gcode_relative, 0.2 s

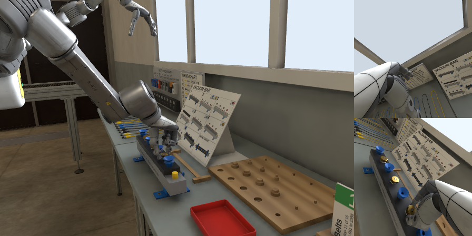R 477 -525 93, 0 -2 -100, 94 34 -1, 12, tips 15 29 134, 16 68 135, 7 48 70, -11 45 61. L 674 -30 506, 0 0 -100, -100 0 0, 104, tips 9 10 133, 25 -112 135, 6 -113 135, -11 -113 131. Camera 85 -1242 415, 51 82 -24, 84 -54 -5

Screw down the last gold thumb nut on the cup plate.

T1 G91 G1 X-0.9 Y1.1 Z-0.3 A-0.1 B0.1 C-9.7 S0.0
T1 M100 (thumb) 0.0 -0.9 -0.1
T1 M100 (middle) 0.0 1.0 -0.9
T1 M100 (ring) 0.0 0.8 -0.9
T2 G91 G1 X0.1 Y0.4 Z0.0
